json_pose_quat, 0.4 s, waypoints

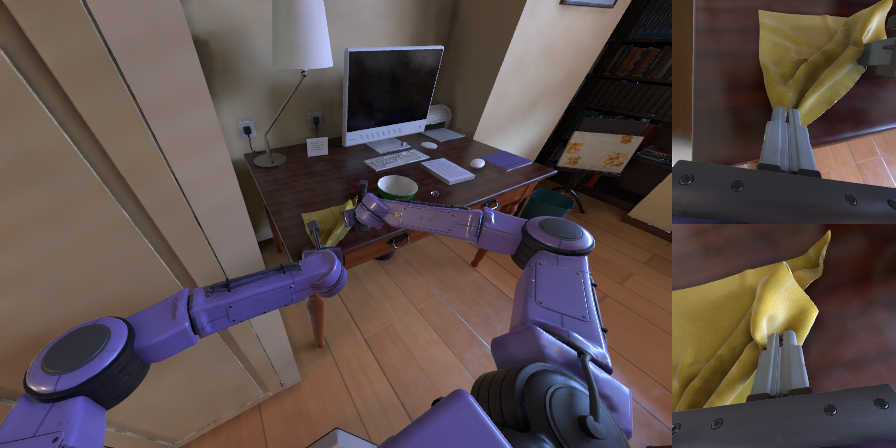R 631 -350 20, 70 -12 -70, -17 -99 0, 2. L 548 -202 21, 78 -29 -56, -34 -94 0, 2. Camera 125 -38 504, 68 -34 -65, -45 -89 0
{"right": {"position": [0.631, -0.350, 0.020], "rotation": [0.030, 0.919, -0.078, 0.385], "gripper": 0.002}, "left": {"position": [0.548, -0.202, 0.021], "rotation": [0.084, 0.869, -0.153, 0.464], "gripper": 0.002}}

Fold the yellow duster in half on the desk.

{"right": {"position": [0.625, -0.352, 0.042], "rotation": [0.036, 0.919, -0.086, 0.382], "gripper": 0.006}, "left": {"rotation": [0.083, 0.869, -0.152, 0.463], "gripper": 0.000}}
